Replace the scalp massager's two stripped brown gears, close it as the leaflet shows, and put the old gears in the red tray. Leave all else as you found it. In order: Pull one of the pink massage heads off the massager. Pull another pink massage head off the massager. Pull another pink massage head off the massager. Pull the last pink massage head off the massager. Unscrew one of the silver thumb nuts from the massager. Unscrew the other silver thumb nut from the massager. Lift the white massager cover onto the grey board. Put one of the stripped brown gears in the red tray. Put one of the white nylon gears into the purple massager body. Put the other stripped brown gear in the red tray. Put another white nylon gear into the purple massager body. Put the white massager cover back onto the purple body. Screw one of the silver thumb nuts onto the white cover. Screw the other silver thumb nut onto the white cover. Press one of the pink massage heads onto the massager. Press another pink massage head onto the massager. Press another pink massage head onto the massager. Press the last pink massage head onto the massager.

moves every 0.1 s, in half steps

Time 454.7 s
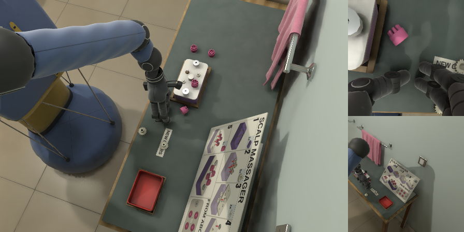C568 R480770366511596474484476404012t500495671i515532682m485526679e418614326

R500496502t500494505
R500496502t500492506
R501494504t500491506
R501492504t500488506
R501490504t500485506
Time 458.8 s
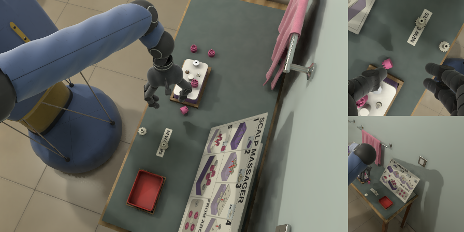C568 R485746366502599483401500489074t500451677i515547679m485547679e412615311

R499508504t500474500i500527500m500527500
R499508506t500482499
R499510506t500490499i500510499m500510499
R499510506
R499510504
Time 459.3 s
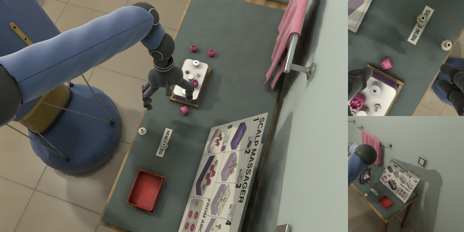C568 R485749367502599483401500489119t500429676i515570678m485570678e414616311

R499510504
R499510506
R501510506
R501508506
R499508506
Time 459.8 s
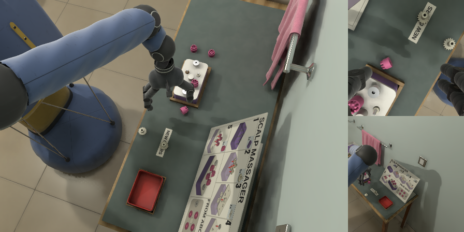C568 R486752368502599483401500489120t500428676i515570678m485570678e416618311

R499510504
R499510504
R499510504
R499510504
R501510504
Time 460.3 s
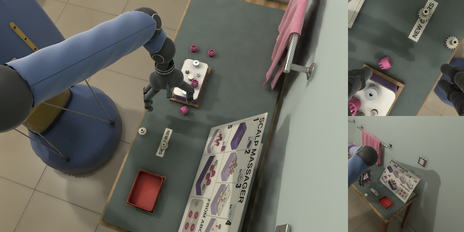C568 R485755368502599483401500489120t500428676i515570678m485570678e417620311

R501508504
R501508504
R499510504
R499510504
R499510504
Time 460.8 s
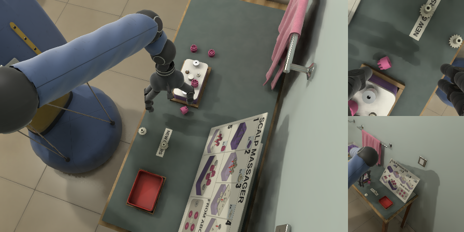C568 R486758369502599483401500489120t500428676i515570678m485570678e419622311

R501508504
R500508502
R500506502
hold
R498500502
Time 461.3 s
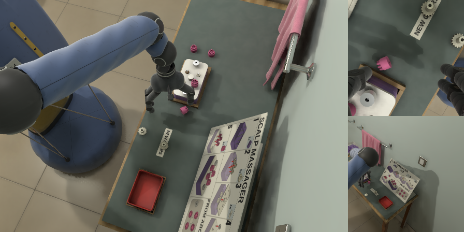C568 R486760369502599483401500489120t500428676i515570678m485570678e420624311

hold
hold
hold
R500498502506500501500e497504484
R500498500515500501500
R499498496523500503500
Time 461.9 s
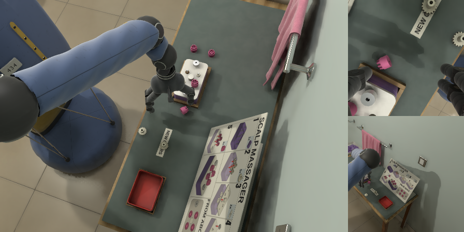C568 R486760369502599488401500489120t500428676i515570678m485570678e419624307

R497502497528500504500
R499506496529500504500
R500508498531500501500
R500508498527500502500
R498510498519500502500
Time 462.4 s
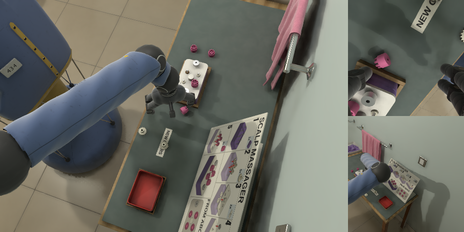C568 R486763368498599515401500489120t500428676i515570678m485570678e413635286

R498512502515500501500
R500510502
R500510502504500501500
R500508502
R498508502
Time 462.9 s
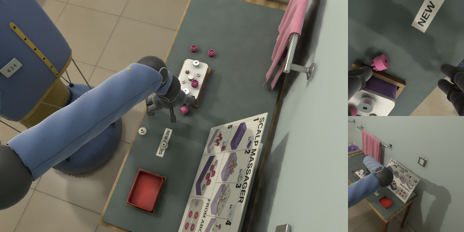C568 R486766368498598520401500489120t500428676i515570678m485570678e413640281

R498506500
R496504501
R494502499
R491502498
R491502498
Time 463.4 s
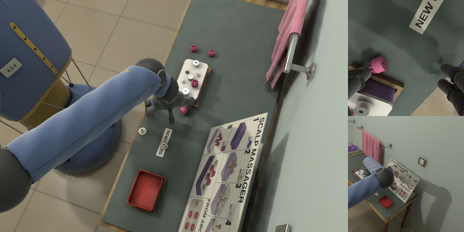C568 R485767367498598520401501489121t500427676i515570678m485570678e412641279

R491502498t500501501
R491500498t500502501
R491498498
R491498498t500503501
R493496497t500502500
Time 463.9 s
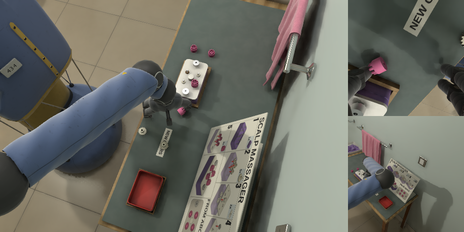C568 R483767366498598520401500489120t500428677i515570678m485570678e411641278

R493494497t500501500
R491494498t500499500e496494499
R491496498
R491496498
R493496497
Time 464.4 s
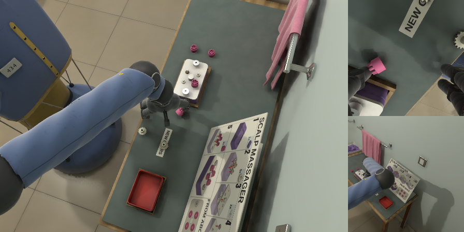C568 R481766365498598520401500489121t500427677i515570678m485570678e409639277

R493496497t500501499
R491496498
R491496496
R493494495t500502500
R493494497
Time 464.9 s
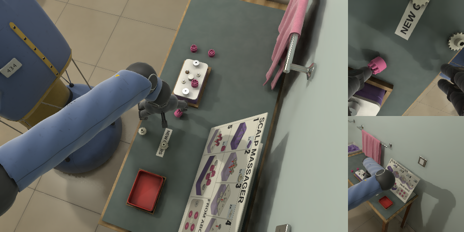C568 R479765364498598520401501489120t500428676i515570678m485570678e407639275

R494494499t500502501
R494494501
R496494501
R496490501
R498488502
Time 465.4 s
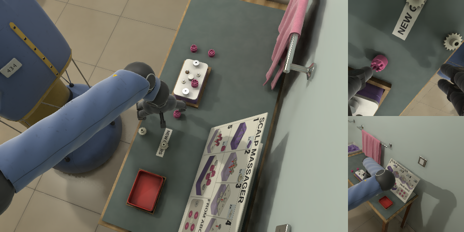C568 R478764363498598520401500489119t500429677i515570678m485570678e406638274

R498488502t500499500
hold
hold
R501496504
hold
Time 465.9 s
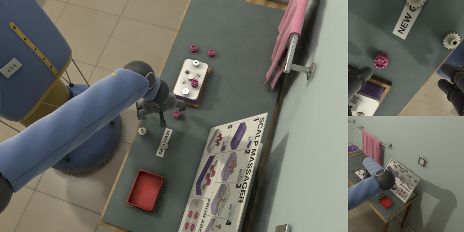C568 R478763363498598520401500489119t500429677i515570678m485570678e406637275

hold
R498494502t500503500i500496500m500496500
R498490502t500512500i500488500m500488500
R500480502i500487500m500488500
R500472502i500488500m500488500
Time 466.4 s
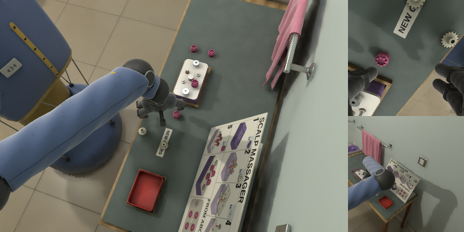C568 R478760363498598520401500489098t500439677i515559678m485559678e405636275

R498460502t500504500i500488500m500488500
R499454504498496500500t500504500i500488500m500488500
R504448509496486499500t500506500i500488500m500488500e494460528
R514448517493476497500t500508500i500488500m500488500
R524458527491472496500t500509500i500488500m500488500
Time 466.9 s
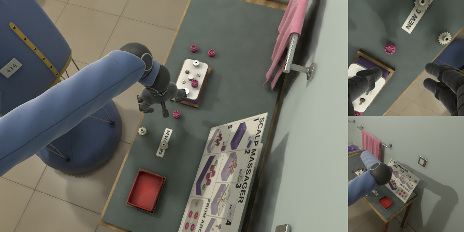C568 R480748365497599517403501477072t500447677i515541678m485541678e403627280

R534472535491470496500t500511500i500488500m500488500
R539484539493470495500t500512500i500488500m500488500
R542492540493472497500t500512500i500495500m500495500
R542496542493472495500t500512500i500496500m500495500
R544498544491472496500t500504500i500499500m500499500e534484579
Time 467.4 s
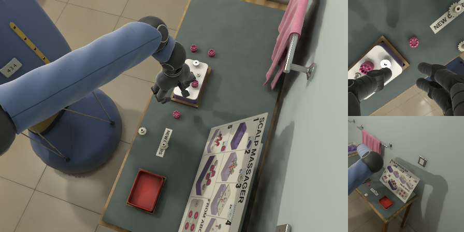C568 R490745374497599510411502454044t500463677i515530678m485530678e411621298

R542496542491472496500t500503499i500494499m500495499
R542498542493472495500t500504500i500499500m500499500
R542498542492472493500t500505499i500498500m500498500
R542498542492472493500t500510498i500495499m500494499
R540500540493476495500t500501500i500499500m500499500
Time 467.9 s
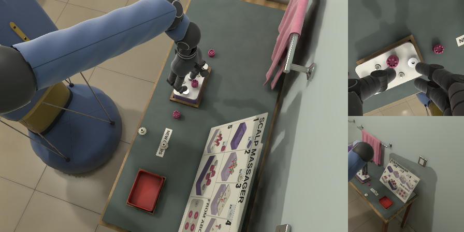C568 R502745385499600502428500431029t500473675i515524677m485524677e419618319

R534506535495482497500t500505499i500497499m500497499
R524512523t500498501i500504501m500504501
R513518512
R505516505500500498500
R500510502i500501500
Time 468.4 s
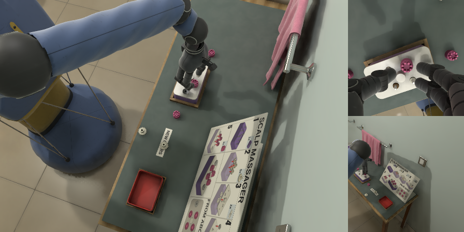C568 R507749389500600500432500427033t500471676i515527678m485527678e423620327

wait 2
R498498502
hold
Rt500503500i500496500m500496500
R498500502500498500500t500502500i500498500m500498500
R497504503t500507498i500495498m500494498
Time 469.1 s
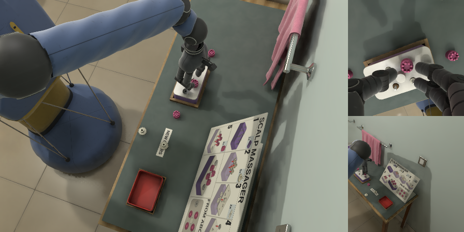C568 R507750390500600500433500426029t500473676i515525678m485525678e424621327

R496508501500496500500t500501500i500499500m500498500
R496508501500496500500t500505499i500496499m500495499
R498508500500496500500t500498501i500502501m500501501
R498510502t500504499i500498499m500497499
R498510502t500498501i500501501m500502501
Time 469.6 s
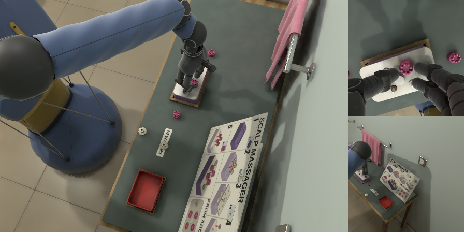C568 R507753389500600500434500424022t500477675i515523677m485521677e424622327

R498510502
R498508502
R498508502m500501500e505504505
R498508502
R498506502
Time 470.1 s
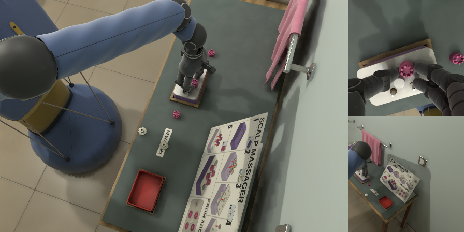C568 R507756390500600500434500424026t500475676i515524678m485523678e425623327

R498504500
hold
hold
hold
R498500502
R498502502
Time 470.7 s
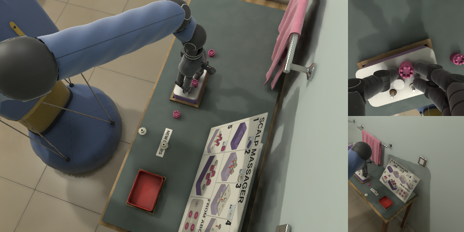C568 R507756389500600500434500424026t500475676i515524678m485524678e426623327

R500502502
R500504502
R498504500
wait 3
R498504502
Ri500502501
hold
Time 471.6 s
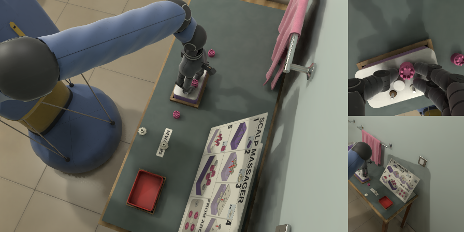C568 R507757389500600500435500424026t500475676i515523678m485524678e426624327

hold
Rt500511498i500489496
Rt500512497
hold
Rt500506499i500490497
Rm500501501
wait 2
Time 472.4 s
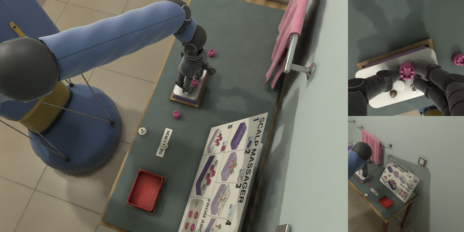C568 R507757390500600501434500425020t500480676i515521677m485524678e426624327

Ri499490496
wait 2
R496504501497500497500
R497504503496500493500
R497504503496500491500
R497502503496500491500
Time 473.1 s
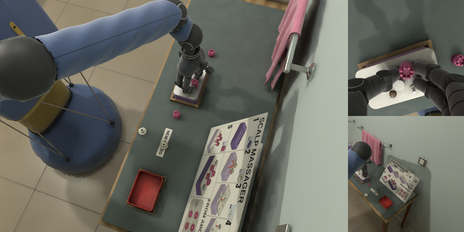C568 R507757389504600499434502425021t500479677i515520677m485523678e425623327

R497502503496500491500
R497502503495500489500i500491497
R497502503495500489500i500492497
R498504502495500489500
R498504502495498489500
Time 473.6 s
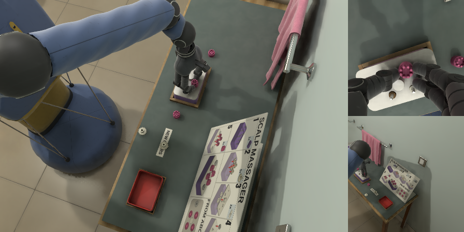C568 R506757389511599495435504425021t500478677i515520677m485523677e424620328

R498504502495498489500
R497504503497500488500
R499504504497500486500
R499504504497500486500i500492497
R498504502495500489500i500491497
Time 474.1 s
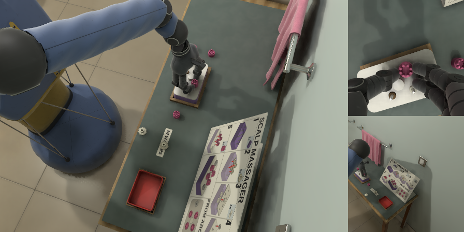C568 R506756390520598492435507424020t500478677i515519677m485522676e422618328

Rm500501502
R500506502499500494500
hold
hold
R500504502502498500500t500506498i500494498
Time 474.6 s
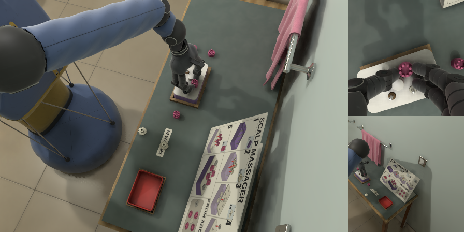C568 R506756390521597491435507424020t500478677i515519677m485522676e422618329

R502502502502498502500t500502499i500498499m500500501
R502500502503500505500t500499500i500501500m500501500
R502500502504500509500t500498500i500502500m500502500
R504500501507500513500t500499500i500501500
R504498501508500517500
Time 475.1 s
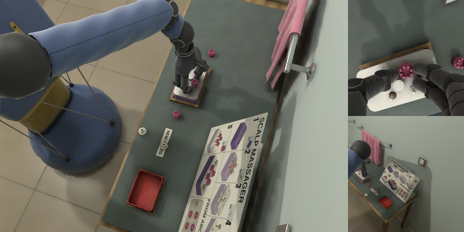C568 R506756389513599495435505424024t500476678i515521677m485523676e423620327

R502500502508500517500m500499500
R502500502507500515500m500497500
R502500502505500511500m500496500
R500502502504500507500
R498504502
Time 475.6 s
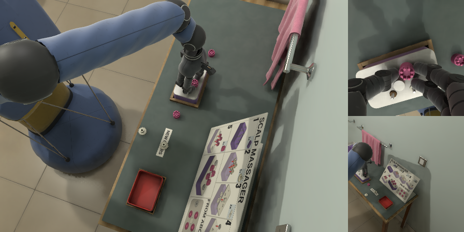C568 R507757389501600501434501425022t500476677i515522677m485520676e426624326

hold
R498504502t500499500i500499500
R498506502
Rt500498500
hold
Rt500497501
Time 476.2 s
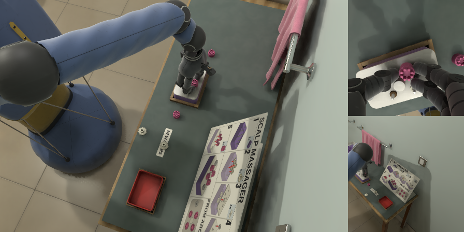C568 R507757389501600501434502424022t500476676i515521677m485519676e426624325

hold
Rt500511500i500491500
Rt500502500i500483493
Rt500509499i500483493
Rt500524489i500485494
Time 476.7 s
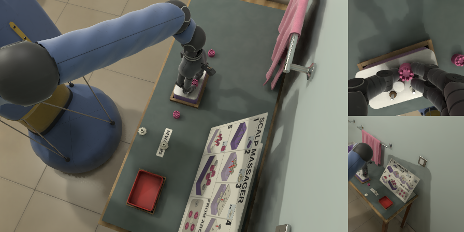C568 R507757389501600501434502425015t500480677i515514675m485519676e426624325

Rt500526487
Rt500523487
Rt500519489i499484493
Rt500518491i499482493m500501500
Rm500502501
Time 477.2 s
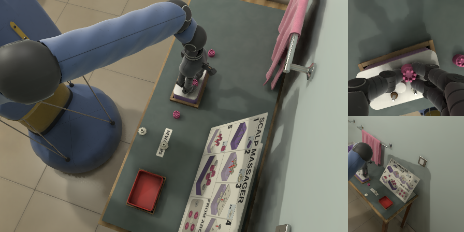C568 R508757390501600501435501424011t500486674i515517676m485520676e426624326

Rt500517492m500503501
hold
Rm500504501
hold
hold
R496502501
hold
R497502503
hold
R497502503
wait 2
R498502502497500497500
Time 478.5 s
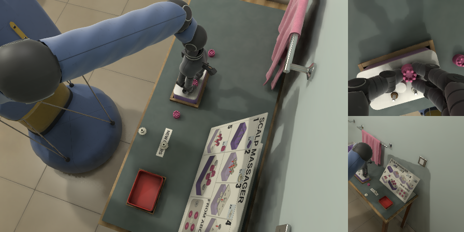C568 R508757390501600500434501425011t500486674i515518677m485521676e426625327

R498502502496500493500
R497502503498500490500
R497500503498500490500
R498500502496500491500
R497500503495500489500
